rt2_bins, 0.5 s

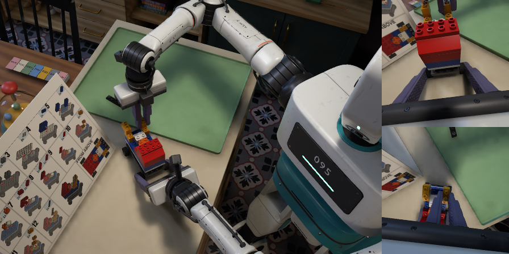R 347 -440 115, -1 0 -100, -100 1 1, 15. L 372 -330 20, -1 -76 -64, -100 1 0, 89. Base. Camera 658 230 1110, -34 -48 -81, -85 52 5

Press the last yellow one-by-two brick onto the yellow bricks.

0 127 128 129 128 129 128 152 128 128 128 128 128 128 96 128 128 128
